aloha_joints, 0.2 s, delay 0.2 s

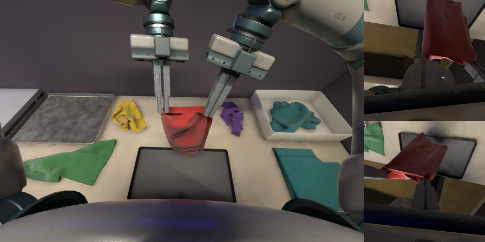R joints 94 35 -66 128 -55 88 -77, 354 -66 399, -30 29 -91, -10 -96 -28, 2. L joints 119 25 -106 112 151 -85 93, 355 60 406, -61 -2 -79, 24 -96 -16, 5. Torso joints 765. Base. Camera 128 2 679, 56 2 -83, 3 -100 0
[2.081, 0.428, -1.850, 1.951, 2.643, -1.480, 1.615, 0.04, 1.645, 0.608, -1.155, 2.239, -0.963, 1.539, -1.352, 0.02, 0.765, 0.000, 0.000, 0.000]

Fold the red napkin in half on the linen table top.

[2.073, 0.427, -1.832, 1.963, 2.616, -1.488, 1.571, 0.02, 1.639, 0.599, -1.149, 2.234, -0.962, 1.559, -1.395, 0.00, 0.765, 0.000, 0.000, 0.000]
